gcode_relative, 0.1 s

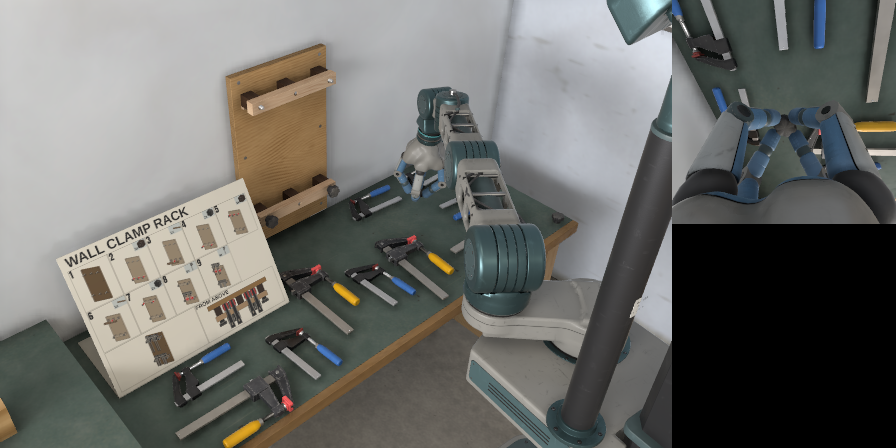R 678 -139 105, 13 1 -99, -64 76 -8, 23, tips 0 -19 157, 22 0 157, 0 23 157, -21 0 157. Base. Camera -404 855 1119, 65 -45 -61, -57 -83 0

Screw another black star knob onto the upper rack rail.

G91 G1 X-1.1 Y6.7 Z14.9 A0.7 B-3.6 C-0.8 S8.5
